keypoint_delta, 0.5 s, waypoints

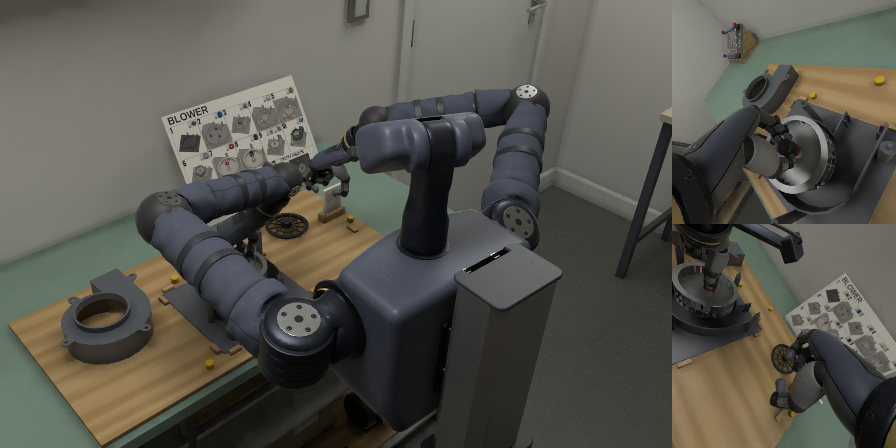R -5 866 1371, 0 100 0, -95 0 30, 18, tips 17 23 106, 17 70 108, 6 43 74, -10 40 66, -21 39 60. L -193 928 1205, 0 100 0, 98 0 22, 20, tips 14 -28 124, 23 -63 125, 6 -64 125, -10 -43 56, -22 -42 51. Base. Camera 1050, 1 57 82, 100 -2 0

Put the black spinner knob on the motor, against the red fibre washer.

R500500500504500499495500501t500500501i500500500m500500500r500500499l500500500 L500495500486500496515500503t502490497i499505498m500504498r500500500l500500500 B500500500
